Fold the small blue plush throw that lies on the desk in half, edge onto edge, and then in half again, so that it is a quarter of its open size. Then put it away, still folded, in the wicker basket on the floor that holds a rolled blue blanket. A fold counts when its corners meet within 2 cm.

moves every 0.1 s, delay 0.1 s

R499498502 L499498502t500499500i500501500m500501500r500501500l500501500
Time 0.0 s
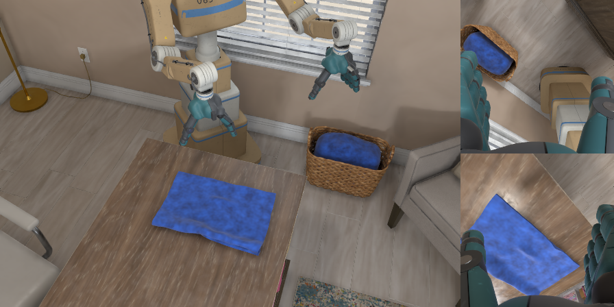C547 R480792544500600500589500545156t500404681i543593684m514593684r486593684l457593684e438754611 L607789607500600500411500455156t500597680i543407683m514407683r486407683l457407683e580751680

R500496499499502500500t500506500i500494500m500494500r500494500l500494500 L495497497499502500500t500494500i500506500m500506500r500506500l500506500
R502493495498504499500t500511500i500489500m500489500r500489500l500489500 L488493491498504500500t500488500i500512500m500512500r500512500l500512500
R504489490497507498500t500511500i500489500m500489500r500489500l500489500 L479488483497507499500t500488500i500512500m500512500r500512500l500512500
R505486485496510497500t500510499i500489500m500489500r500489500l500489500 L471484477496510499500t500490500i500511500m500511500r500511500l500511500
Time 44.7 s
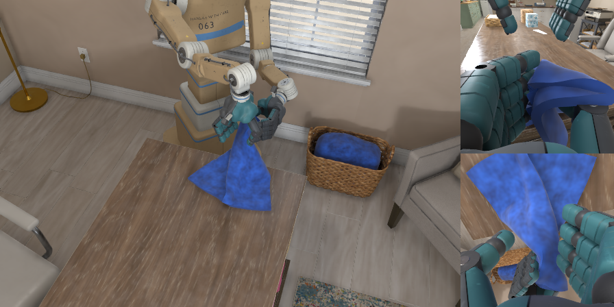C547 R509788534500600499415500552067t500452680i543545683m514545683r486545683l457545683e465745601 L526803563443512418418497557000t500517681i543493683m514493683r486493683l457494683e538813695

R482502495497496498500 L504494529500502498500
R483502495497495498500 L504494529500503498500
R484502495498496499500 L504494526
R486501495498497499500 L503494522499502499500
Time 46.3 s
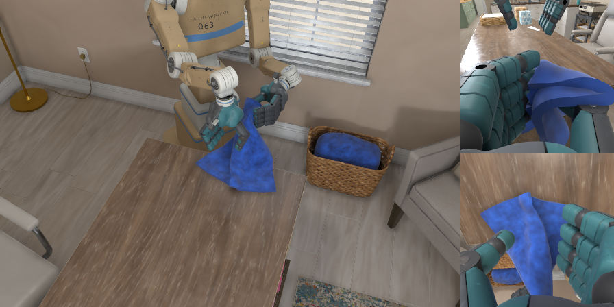C547 R500790529503600494411506544067t500452680i543545683m514545683r486545683l457545683e456753599 L528801578441514420419500559000t500517681i543494683m514493683r486493683l457494683e539818705

hold
hold
hold
R499500502
R499503502e504497499 L500497501e506502495
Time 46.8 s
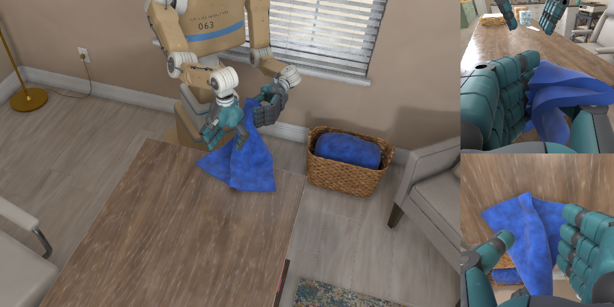C547 R500790529503600494411506544067t500452680i543545683m514545683r486545683l457545683e456753599 L528801578441514420419500559000t500517681i543494683m514493683r486493683l457494683e539817705

R500507502e504502499 Le507506493
R500510502e504506499 Le507510493
R500512503500500500500e504509498 Le508512492
R500515503e504512498 L500497502e508513491
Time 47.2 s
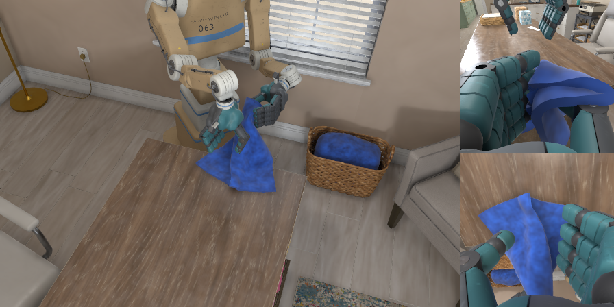C547 R500794529503600494411506544067t500452680i543545683m514545683r486545683l457545683e456759599 L529801578441514420419499559000t500517681i543494683m514493683r486493683l457494683e540822704

R500517502e504514498 Le509514490
R499518502e503515498 Le509515490
R499518503e503516498 Le510515490
R499518503e503516498 Le510515489
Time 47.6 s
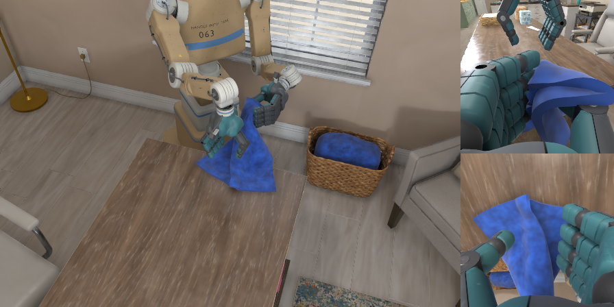C547 R500803529503600494411506544067t500452680i543545683m514545683r486545683l457545683e456768598 L529801578441514420419499559000t500517681i543494683m514493683r486493683l457494683e543829701

R500517502e504516497 Le510515489
R500516502e504515497 L500498501e511515489
R500513502e504513497 Le510513489
R500510502e503510498 Le509510491
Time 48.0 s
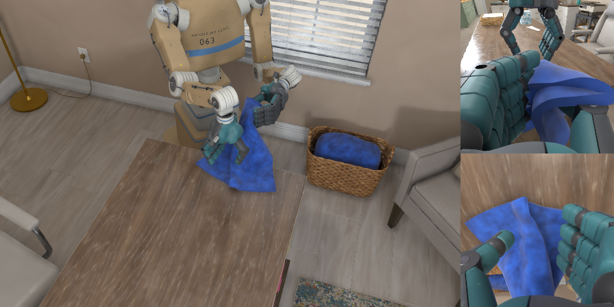C547 R500811529503600494411506544067t500452680i543545683m514545683r486545683l457545683e455778597 L529801578441514420419499559000t500517681i543494683m514493683r486493683l457494683e545836697

R499507502e503506498 Le507507493
R499505503e503503498 L500499502
hold
hold
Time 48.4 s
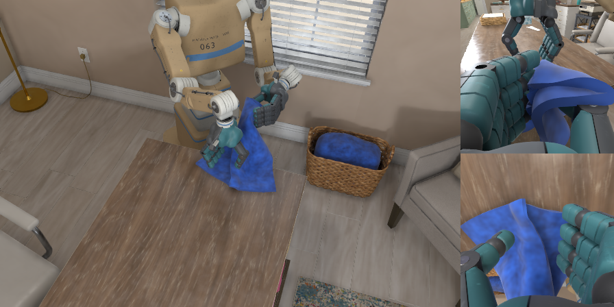C547 R499815529503600494411506544067t500452680i543545683m514545683r486545683l457545683e455782597 L529801578441514420419500559000t500517681i543494683m514493683r486493683l457494683e547839696

hold
hold
hold
hold
R500498502
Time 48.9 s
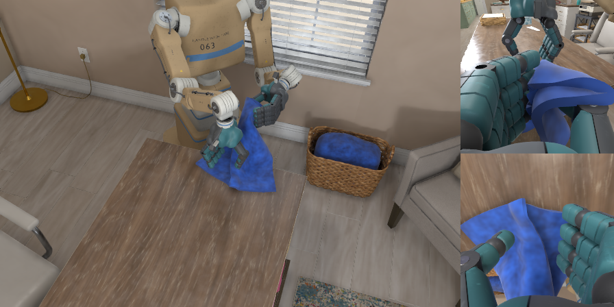C547 R500815529503600494411506544067t500452680i543545683m514545683r486545683l457545683e455782597 L529801578441514420420500559000t500517681i543494683m514493683r486493683l457494683e547839696

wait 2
R504507505501502501500t500494500i500506500m500506500r500506500l500506500
R509515508503504502500t500491500i500509500m500509500r500509500l500509500
R511520510503505502500
R511519510503505502500i500505500m500505500r500505500l500505500
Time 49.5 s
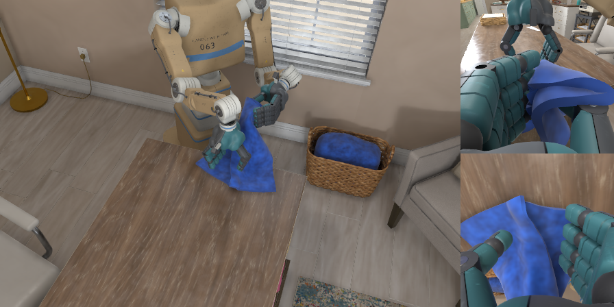C547 R503821532501600497413502549080t500446680i543552684m514552684r486552684l457552684e458782598 L529801578441514420419500559000t500517681i543494683m514493683r486493683l457494683e547839696

R509522509503504502500
R507521508502503502500
R504519506501502501500
R502514504
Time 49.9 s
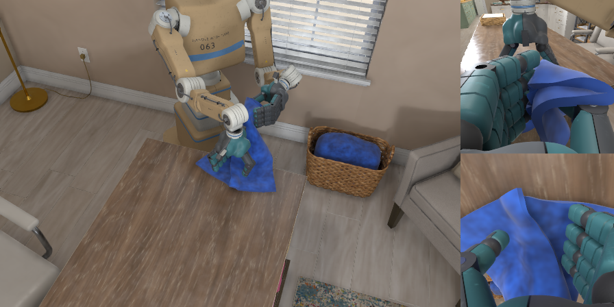C547 R506830534498600501415498553084t500444680i543553684m514553684r486553684l457553684e462784600 L529801578441514420419500559000t500517681i543494683m514493683r486493683l457494683e547839696

R502512503500501500500
R502511502
R503510501
R503509501
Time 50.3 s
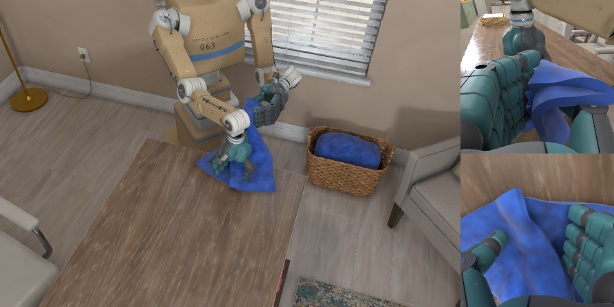C547 R507836534498600502416497554084t500444680i543553684m514553684r486553684l457553684e463785601 L529801578441514420419500559000t500517681i543494683m514493683r486493683l457494683e547839696

R501505502
hold
Rt500498500
R499502503501500501500
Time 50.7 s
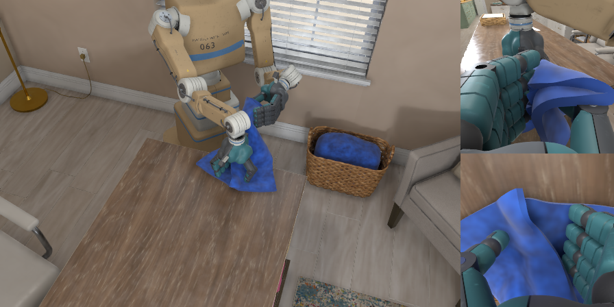C547 R508837534499600501416498554084t500444680i543554683m514554683r486554683l457554683e463785601 L529801578441514420420500559000t500517681i543494683m514493683r486493683l457494683e547839696

hold
Rt500497500m500501500l500501500
hold
Rt500505500i500495500m500495500r500495500l500495500
hold
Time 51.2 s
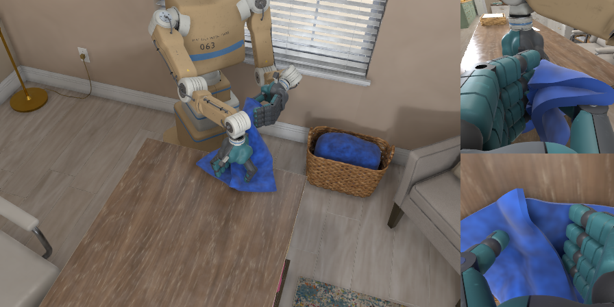C547 R508837533498600501416498554084t500444680i543554683m514554683r486554683l457554683e463784601 L529801578441514420420500559000t500517681i543494683m514493683r486493683l457494683e547839696

hold
Rt500505500i500495500m500495500r500495500l500495500
Rt500505500i500495500m500495500r500495500l500495500
Rt500505500i500495500m500495500r500495500l500495500
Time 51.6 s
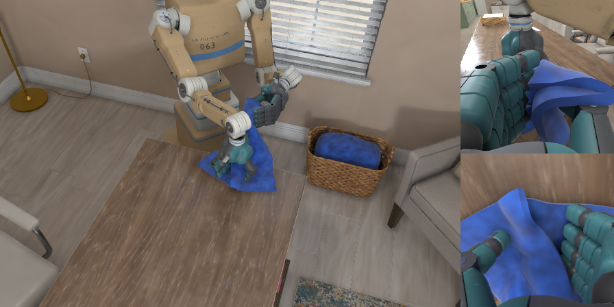C547 R508837533498600501416498554076t500447680i543549684m514549684r486549684l457549684e464784601 L529801578441514420419500559000t500517681i543494683m514493683r486493683l457494683e547839696

Rt500505500i500495500m500495500r500495500l500495500
Rt500505500i500495500m500495500r500495500l500495500
Rt500505500i500495500m500495500r500495500l500495500
Rt500505501i500495500m500495500r500495500l500495500
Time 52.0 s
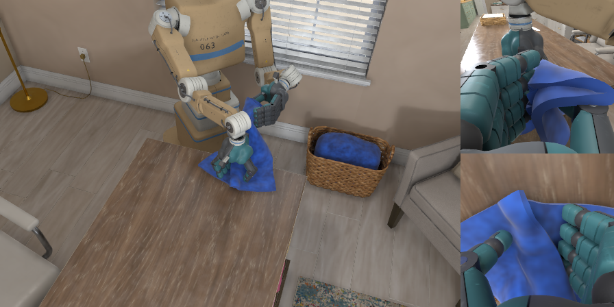C547 R508837533498600501416498554068t500450680i543543684m514543684r486543684l457543684e464784601 L529801578441514420419500559000t500517681i543494683m514493683r486493683l457494683e547839696

Ri500495500m500495500r500495500l500495500
Rt500505501i500495500m500495500r500495500l500495500
Rt500505500i500495500m500495500r500495500l500495500
Rt500505500i500495500m500495500r500495500l500495500
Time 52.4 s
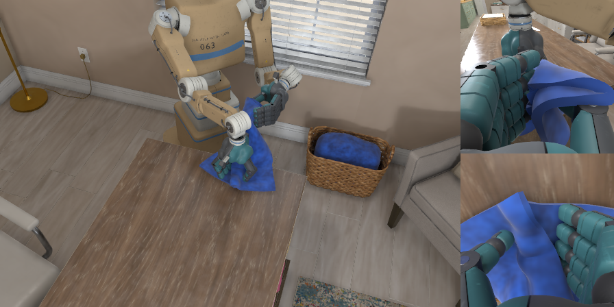C547 R508837533498600501416498554060t500452681i543538684m514538684r486538684l457538684e464784601 L529801578441514420420500559000t500517681i543494683m514493683r486493683l457494683e547839696

Rt500505500i500495500m500495500r500495500l500495500
Rt500505500i500495500m500495500r500495500l500495500
Rt500505500i500495500m500495500r500495500l500495500
Rt500505500i500495500m500495500r500495500l500495500
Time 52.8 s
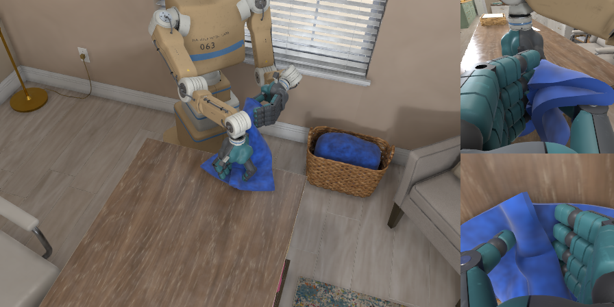C547 R508837533498600501416498554053t500455681i543533684m514533684r486533684l457533684e464784601 L529801578441514420420500559000t500517681i543494683m514493683r486493683l457494683e547839696

Rt500505500i500495500m500495500r500495500l500495500
Rt500505500i500495500m500495500r500495500l500495500
Rt500505500i500495500m500495500r500495500l500495500
Rt500505500i500495500m500495500r500495500l500495500
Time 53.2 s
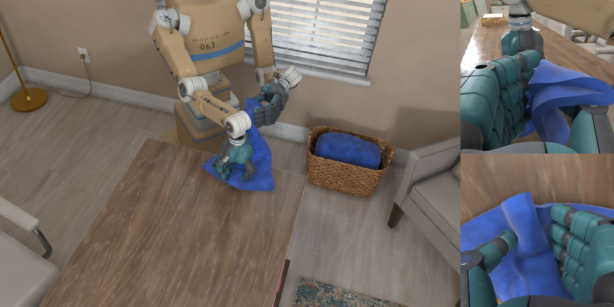C547 R508837533498600501416498554045t500457681i543528684m514528684r486528684l457528684e464784601 L529801578441514420419500559000t500517681i543494683m514493683r486493683l457494683e547839696

Rt500505500i500495500m500495500r500495500l500495500
Rt500505500i500495500m500495500r500495500l500495500
Rt500506500i500495500m500495500r500495500l500495500
Ri500495500m500495500r500495500l500495500
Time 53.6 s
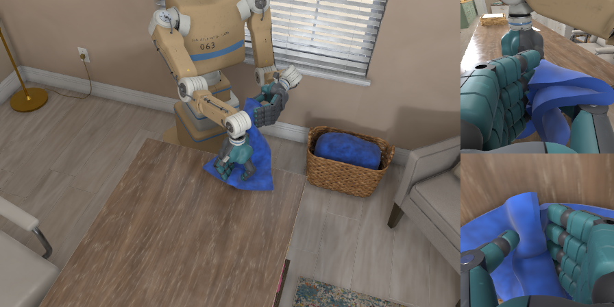C547 R508837533498600501416498554036t500460681i543523684m514523684r486523684l457523684e464784601 L529801578441514420419500559000t500517681i543494683m514493683r486493683l457494683e547839696

Rt500506500i500495500m500495500r500495500l500495500
Rt500506500i500494500m500494500r500494500l500494500
Rt500506500i500494500m500494500r500494500l500494500
Rt500506500i500494500m500494500r500494500l500494500
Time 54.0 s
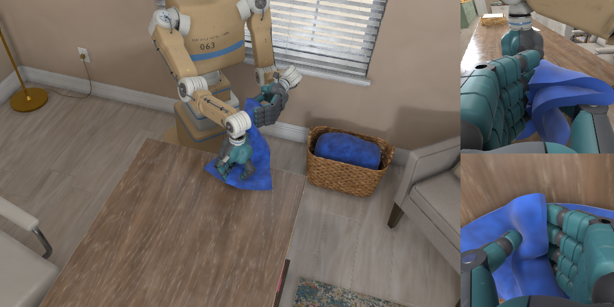C547 R508837533498600501416498554026t500465681i543517684m514517684r486517684l457517684e464784601 L529801578441514420419500559000t500517681i543494683m514493683r486493683l457494683e547839696

Rt500506500i500494500m500494500r500494500l500494500
Rt500506500i500494500m500494500r500494500l500494500
Rt500506500i500494500m500494500r500494500l500494500
Rt500506500i500494500m500494500r500494500l500494500
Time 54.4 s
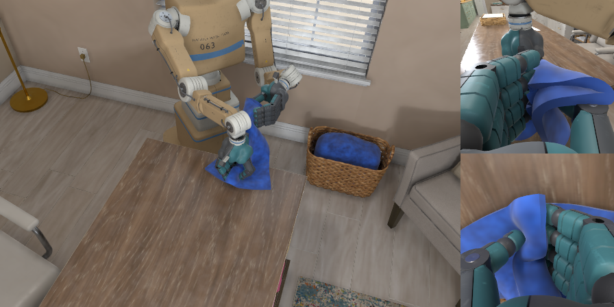C547 R508837533498600501416498554015t500469681i543510684m514510684r486510684l457510684e464784601 L529801578441514420419500559000t500517681i543494683m514493683r486493683l457494683e547839696

Rt500506500i500494500m500494500r500494500l500494500
R498504503t500502499i500499499m500499499r500499499l500499499
Rt500512497i500495498m500495498r500495498l500495498
Rt500521492i500491496m500491496r500491496l500491496
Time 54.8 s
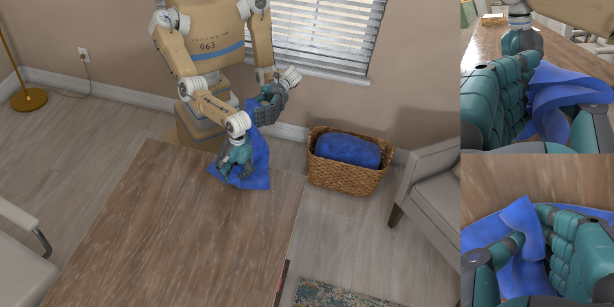C547 R508837533498600501416498554010t500471681i543507684m514507684r486507684l457507684e464783601 L529801578441514420419500559000t500517681i543494683m514493683r486493683l457494683e547839696

Rt500527489i500488495m500488495r500488495l500488495
hold
Ri500491496m500491496r500491496l500491496
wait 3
R495494500498501499500 L499498499
